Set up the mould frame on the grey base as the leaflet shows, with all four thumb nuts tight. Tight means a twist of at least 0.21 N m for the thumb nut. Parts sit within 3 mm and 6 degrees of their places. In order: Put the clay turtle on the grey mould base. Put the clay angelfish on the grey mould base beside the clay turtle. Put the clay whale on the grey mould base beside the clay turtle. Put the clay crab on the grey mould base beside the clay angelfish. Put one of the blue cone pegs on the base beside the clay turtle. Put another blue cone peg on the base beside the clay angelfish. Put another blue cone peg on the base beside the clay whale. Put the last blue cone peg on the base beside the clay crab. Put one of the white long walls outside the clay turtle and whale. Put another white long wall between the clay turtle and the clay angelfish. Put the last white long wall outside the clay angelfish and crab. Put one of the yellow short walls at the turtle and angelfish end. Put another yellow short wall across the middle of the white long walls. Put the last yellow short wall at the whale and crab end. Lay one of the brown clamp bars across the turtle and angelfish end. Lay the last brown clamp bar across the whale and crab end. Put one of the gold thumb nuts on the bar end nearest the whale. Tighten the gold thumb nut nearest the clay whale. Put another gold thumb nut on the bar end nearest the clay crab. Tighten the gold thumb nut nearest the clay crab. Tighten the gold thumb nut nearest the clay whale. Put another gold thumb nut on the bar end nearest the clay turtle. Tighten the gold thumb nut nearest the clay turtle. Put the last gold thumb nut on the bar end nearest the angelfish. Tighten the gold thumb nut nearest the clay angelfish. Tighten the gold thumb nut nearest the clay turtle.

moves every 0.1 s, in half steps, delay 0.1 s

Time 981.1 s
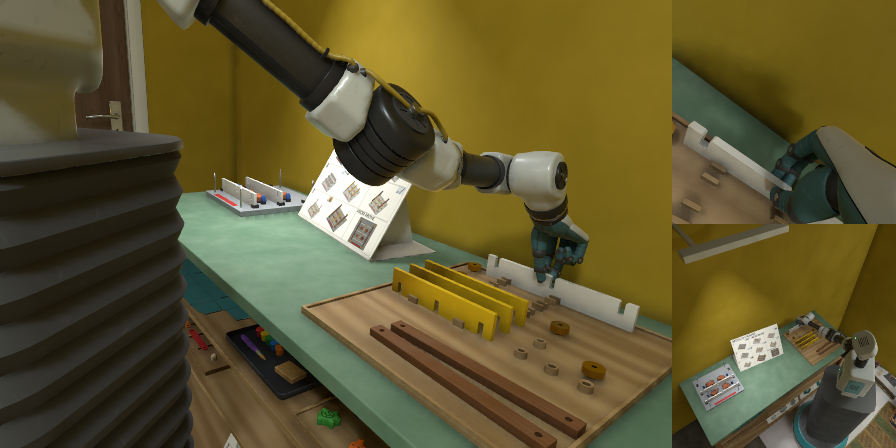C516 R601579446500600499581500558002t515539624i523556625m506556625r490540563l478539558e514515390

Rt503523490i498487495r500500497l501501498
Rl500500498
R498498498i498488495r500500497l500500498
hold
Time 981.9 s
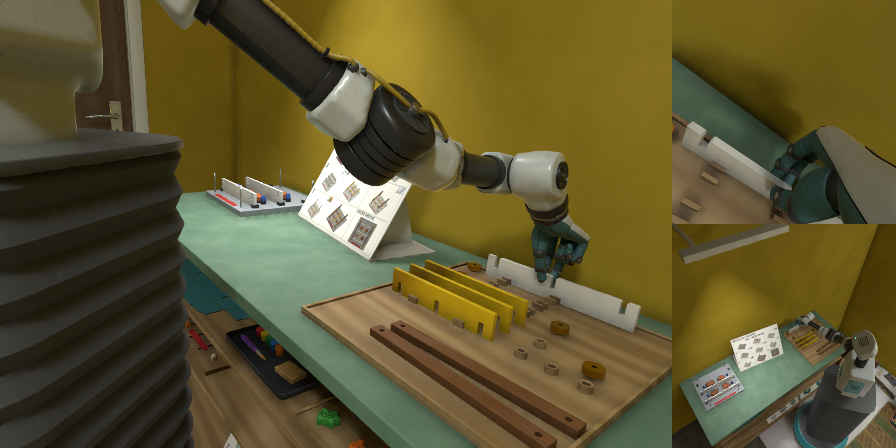C516 R601579445500600499581500558002t515538624i524556625m506556625r491541557l479541552e514515390

R498494500
R498474500
R498450500r500501499
R498426500
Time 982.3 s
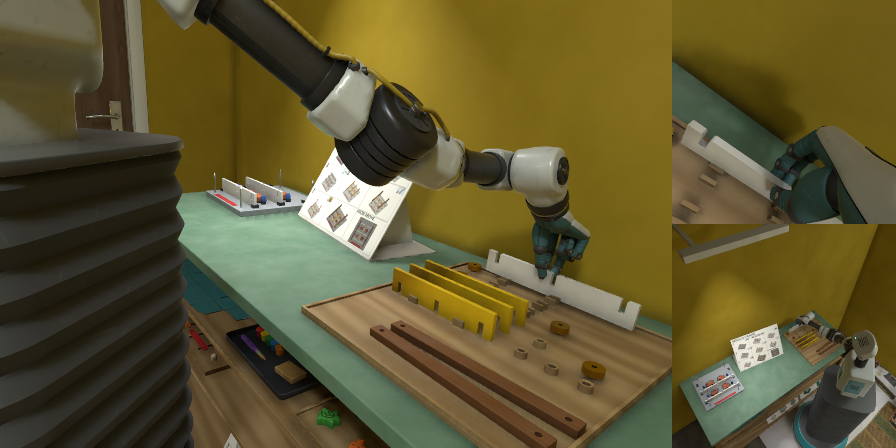C516 R601574446500600499581500558002t515538624i524556625m506556625r490542556l478541551e515514387

R496412499
R494396501
R488390504
R468394515
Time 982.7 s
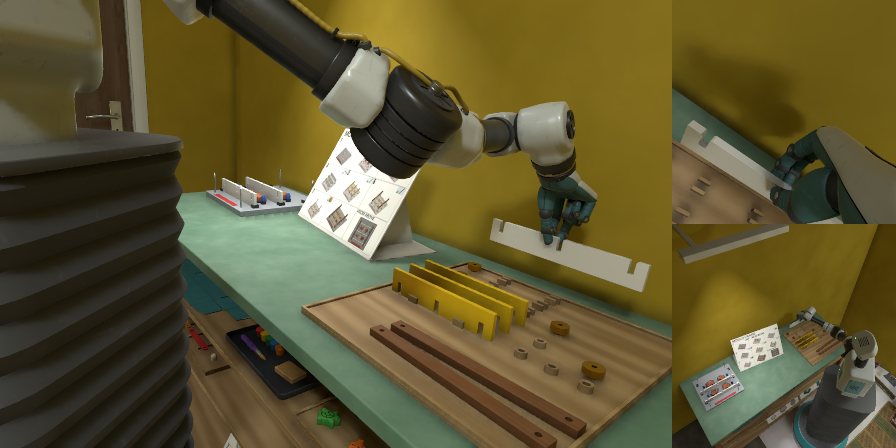C516 R600555446501600499581500558002t515538624i524556625m506556625r490542556l478542551e520508378

R442408528500500502500
R415434540
R400460547
R391482550
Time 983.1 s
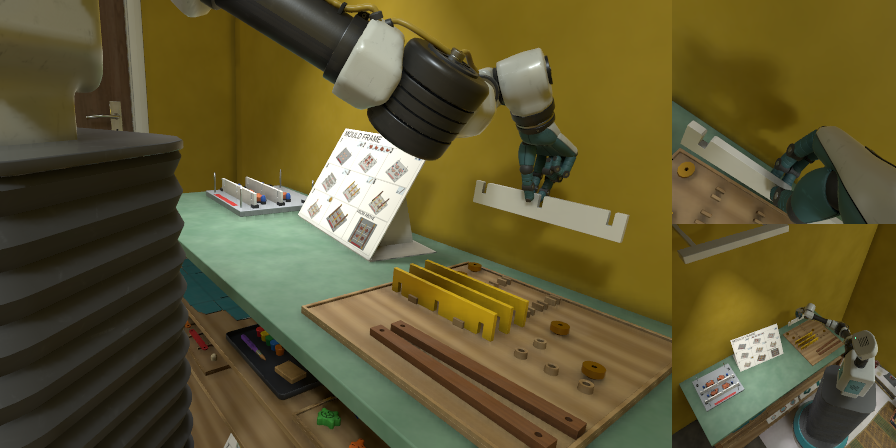C516 R586540453500600500581500558002t515538624i524556625m506556625r490542556l478542551e522505371

R391494552
R391500554
R391502554
R391502552
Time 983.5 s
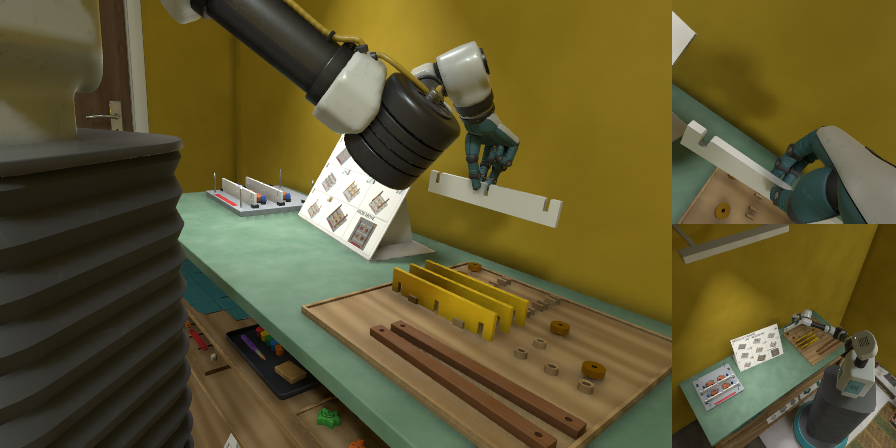C516 R565539463500600500581500558002t515538624i524556625m506556625r490542556l478542551e515516378

R389502553
R389500554
R393500552
R412500543
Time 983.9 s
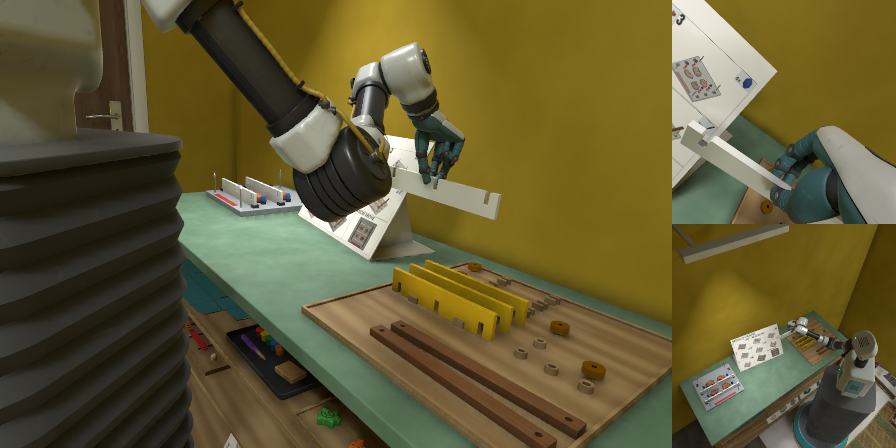C516 R541540475500600500581500558002t515538624i524556625m506556625r490542556l478542551e498530393

R432500531
R462500516
hold
hold
